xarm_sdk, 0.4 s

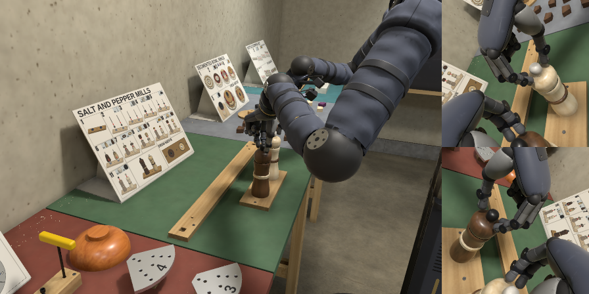R 404 -28 177, 0 -2 -100, 61 80 -1, 27, tips 15 26 125, 23 68 125, 6 68 125, -10 40 62, -21 40 57. L 397 91 176, -1 0 -100, -65 76 1, 28, tips 15 -25 124, 24 -69 125, 6 -68 125, -10 -41 63, -22 -40 57. Base. Camera 120 1014 579, 38 -84 -39, -91 -41 2
right.set_servo_cartesian([404.2, -28.3, 176.6, -179.4, 0.7, 142.8])
right.set_gripper_position(239)
right.move_thumb(15.2, 25.8, 124.6)
right.move_index(23.5, 67.9, 125.3)
right.move_middle(6.3, 67.8, 125.2)
right.move_ring(-9.8, 40.3, 62.5)
right.move_little(-21.5, 39.5, 56.8)
left.set_servo_cartesian([396.8, 91.5, 176.3, 179.7, -0.3, -139.3])
left.set_gripper_position(247)
left.move_thumb(14.8, -25.3, 124.1)
left.move_index(23.8, -68.7, 125.3)
left.move_middle(6.1, -67.7, 125.1)
left.move_ring(-9.8, -40.9, 62.7)
left.move_little(-21.8, -39.6, 56.8)
base.move(0.0, 0.0, 0.0)

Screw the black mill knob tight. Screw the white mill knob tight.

right.set_servo_cartesian([404.8, -28.2, 177.3, -179.9, 0.1, 191.6])
right.move_thumb(15.4, 26.0, 124.6)
right.move_index(23.4, 68.5, 125.3)
right.move_middle(6.3, 67.9, 125.1)
right.move_ring(-9.8, 40.1, 65.6)
right.move_little(-21.0, 39.1, 59.6)
left.set_servo_cartesian([398.7, 91.4, 177.2, 180.0, 0.2, -89.5])
left.set_gripper_position(246)
left.move_thumb(14.9, -24.7, 124.0)
left.move_index(23.8, -67.5, 125.3)
left.move_middle(6.1, -67.5, 125.1)
left.move_ring(-9.8, -40.3, 65.9)
left.move_little(-21.6, -39.1, 59.5)
